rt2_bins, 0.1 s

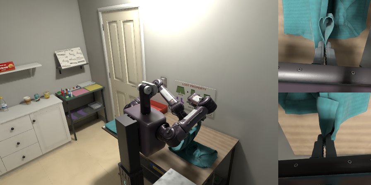R 560 -74 212, 18 -2 -98, -14 99 -5, 4. L 344 -105 212, 18 -3 -98, 14 -99 5, 3. Base. Camera -587 -881 1100, 52 76 -39, 81 -59 -7

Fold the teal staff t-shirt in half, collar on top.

0 129 137 128 128 128 131 255 130 133 127 128 128 131 255 128 128 124
